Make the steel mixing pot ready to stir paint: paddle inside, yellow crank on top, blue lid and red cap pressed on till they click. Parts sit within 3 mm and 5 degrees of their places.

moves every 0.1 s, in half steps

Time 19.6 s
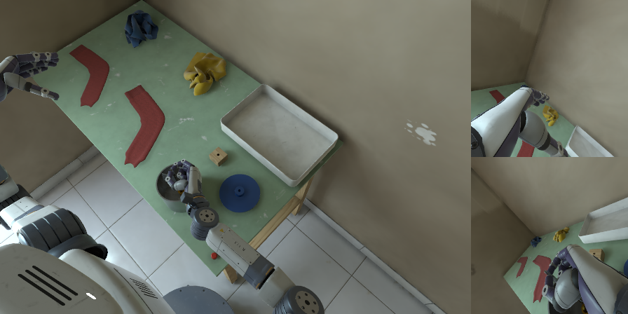C562 R439721351414524545547501589000t517537605i519552608m507545563r490542556l478542551e527709250 L384640378585547524522510403096t515512623i521394624m504394625r487393622l472396602e339700317

R500514500e489516490
R500506500
hold
hold
R499500497
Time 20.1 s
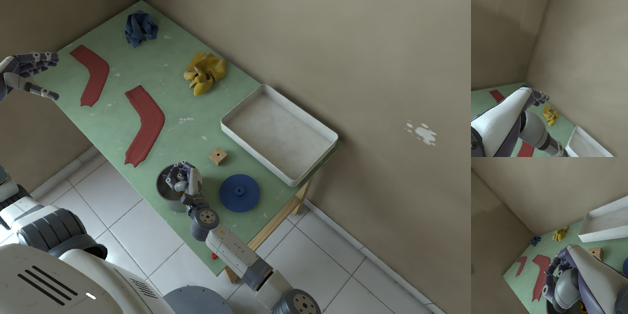C562 R439722351414524545547501588000t517537605i519552608m507545563r490542556l478542551e525711249 L384640378585547524523510403096t515512623i521394624m504394625r487393622l472396602e339700317

R497504496
R495510496
R495514496
R496516494
R496516494
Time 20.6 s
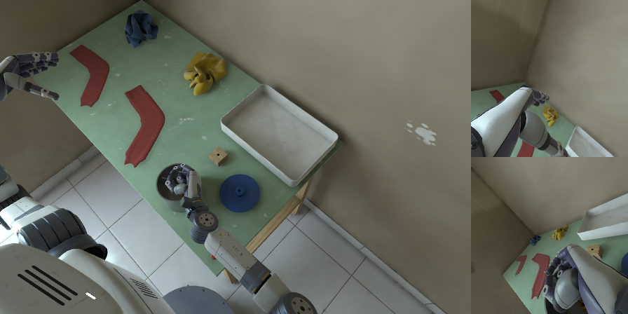C562 R438725350414524545547501588000t517537605i519552608m507545563r490542556l478542551e524714247 L384640378585547524522510403096t515512623i521394624m504394625r487393622l472396602e339700317

R497512496
R500508500
hold
hold
hold
R503506504493500497500
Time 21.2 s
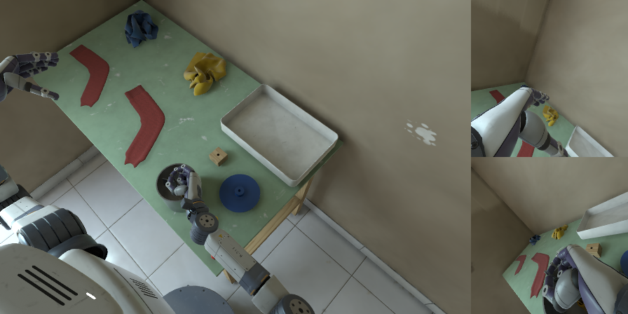C562 R438727350414524545547501588000t517537605i519552608m507545563r490542556l478542551e523715246 L384640378585547524522510403096t515512623i521394624m504394625r487393622l472396602e339700317

R505514509486500493500
R505520509482500482500
R503522504482500473500e523432553
R502518501484500472500
R501514498487500476500e506458534
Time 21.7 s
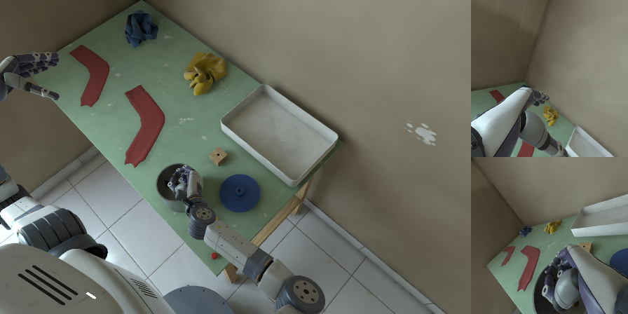C562 R439732351419543541547505588000t517536606i519552608m507545563r490542556l478542551e527703256 L384640378585547525523510403096t515512623i521394624m504394625r487393622l472396602e339700317

R501508498492500485500
hold
hold
R500502500t503508497r500501499l500500499
Rt503504502i500497503
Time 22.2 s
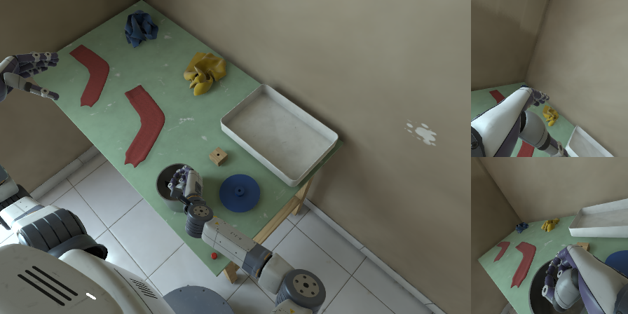C562 R439733351422549539548505588000t517536606i519552608m507545563r490542556l478542551e528700259 L384640378585547525522510403096t515512623i521394624m504394625r487393622l472396602e339700317

Rt501491513i497515515m500500502r500500501l501500500
Rt499470519i495540518m500499507r500500503l500499501
Rt491457513i496546511m500501508r500498507l501498505
Rt498463504i499537500m500500506r500499505l501497505
Rt500480499m500500505l501499506
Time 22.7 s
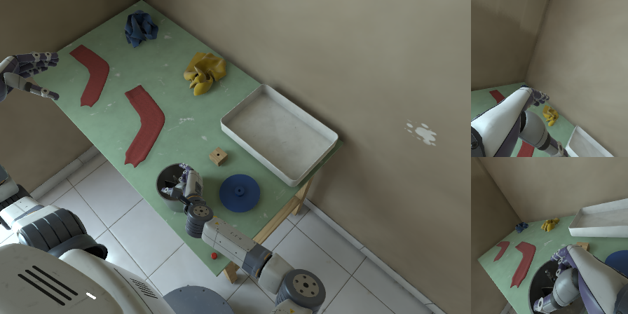C562 R439733351423550539548505588064t514494624i514602625m507545571r490541562l479539556e527700259 L384640378585547524523510403096t515512623i521394624m504394625r487393622l472396602e339700317

Rt502491498r500500502
Rt500496499r500500502l500500503
Rr500500502
Rt500499500r500500502
hold
hold
Rr500499501
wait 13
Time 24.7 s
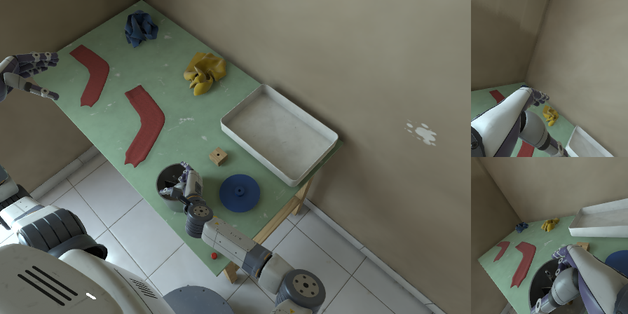C562 R439733351423550539548505588072t515488623i515605623m507544574r490540566l478539559e527700259 L384640378585547525522510403096t515512623i521394624m504394625r487393622l472396602e339700317

hold
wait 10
R520482490
R544466479t500503501i500497501
R568472473497506496500e556468471
R579494474495510493500t500504501i500495502e551474467
